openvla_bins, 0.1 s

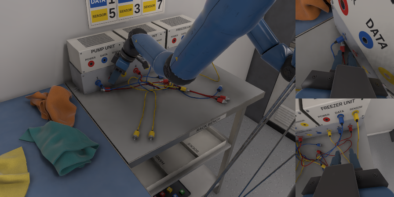R 266 -263 1119, -32 42 85, 82 -32 47, 29. L -150 -85 1073, -52 66 55, 12 -58 80, 20. Base. Camera 629, 2 -81 -59

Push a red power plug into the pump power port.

128 128 128 128 128 128 78 129 131 130 128 129 125 54 128 128 128
